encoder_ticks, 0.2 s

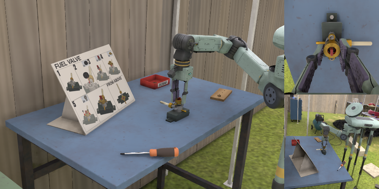R joints 24 107 -72 114 -67 98 -3, 557 247 89, 0 0 -100, 99 12 0, 32. Torso joints 585. Base. Camera -384 1311 631, 70 -63 -35, -66 -75 3
2325,3268,1223,3345,1288,3163,2013,32,585,0,0,2048

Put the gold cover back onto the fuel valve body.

2326,3266,1221,3347,1286,3161,2014,0,585,0,0,2048
